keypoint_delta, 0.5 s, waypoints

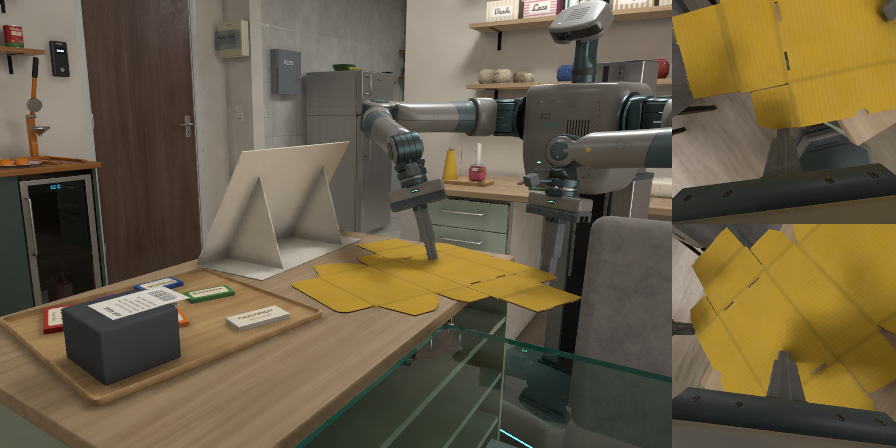R 225 327 1178, 24 93 -28, -93 29 20, 0. L 465 341 1100, -9 100 -5, -50 0 87, 0. Base. Camera 345, 0 21 98, 100 0 0

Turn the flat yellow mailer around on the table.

R503483506499500501499500503 L501488498496500503500500495 B500500500
